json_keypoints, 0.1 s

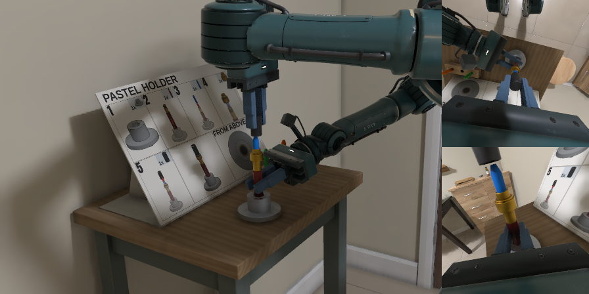R 454 21 65, 48 84 -26, 87 -50 0, 17. L 450 15 201, 0 0 -100, 19 98 0, 21. Base. Camera 29 966 484, 44 -84 -31, -89 -45 -6
{"right": {"points": [396.5, -79.7, 96.8, 437.9, 30.1, 65.5, 470.3, 11.5, 65.5]}, "left": {"points": [450.5, 15.1, 321.2, 453.9, 35.5, 201.2, 446.0, -5.2, 201.2]}, "base": [0.0, 0.0, 0.000]}

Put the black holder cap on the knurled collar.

{"right": {"points": [396.3, -79.9, 97.0, 440.2, 28.4, 65.6, 467.6, 12.7, 65.5]}, "left": {"points": [450.1, 15.0, 315.3, 453.1, 32.3, 195.3, 446.4, -2.0, 195.3]}, "base": [-0.2, 0.0, 0.000]}
